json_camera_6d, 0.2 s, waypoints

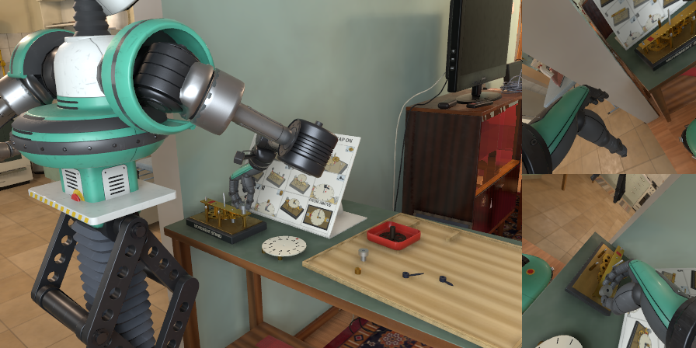R -49 87 1344, 6 96 28, -73 -15 67, 17, tips 13 33 124, 24 64 125, 6 64 125, -10 41 57, -22 41 51. L -432 49 1455, 5 95 29, -68 24 -69, 96, tips 15 12 123, 21 -106 124, 4 -106 125, -13 -107 122, -28 -104 102. Base. Camera 1390, -5 -96 -29
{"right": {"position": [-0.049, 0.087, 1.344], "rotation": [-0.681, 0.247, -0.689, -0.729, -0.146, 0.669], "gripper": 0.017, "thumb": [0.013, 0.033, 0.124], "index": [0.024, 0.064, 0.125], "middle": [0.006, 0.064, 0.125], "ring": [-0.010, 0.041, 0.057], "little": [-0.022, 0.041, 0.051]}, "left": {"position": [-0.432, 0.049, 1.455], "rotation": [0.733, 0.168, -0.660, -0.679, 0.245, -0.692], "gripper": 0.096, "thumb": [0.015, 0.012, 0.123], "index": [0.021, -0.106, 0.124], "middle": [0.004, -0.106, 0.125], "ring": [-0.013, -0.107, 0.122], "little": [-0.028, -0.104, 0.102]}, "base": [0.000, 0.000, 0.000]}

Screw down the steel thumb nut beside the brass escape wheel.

{"right": {"position": [-0.050, 0.088, 1.344], "rotation": [-0.853, 0.203, -0.481, -0.518, -0.214, 0.828], "gripper": 0.002, "thumb": [0.018, 0.048, 0.119], "index": [0.023, 0.055, 0.122], "middle": [0.006, 0.060, 0.123], "ring": [-0.010, 0.043, 0.056], "little": [-0.021, 0.041, 0.051]}, "left": {"position": [-0.432, 0.049, 1.455], "rotation": [0.733, 0.169, -0.659, -0.679, 0.245, -0.692], "gripper": 0.096, "thumb": [0.015, 0.012, 0.123], "index": [0.021, -0.106, 0.124], "middle": [0.004, -0.106, 0.125], "ring": [-0.013, -0.107, 0.122], "little": [-0.028, -0.104, 0.102]}, "base": [0.000, 0.000, 0.000]}
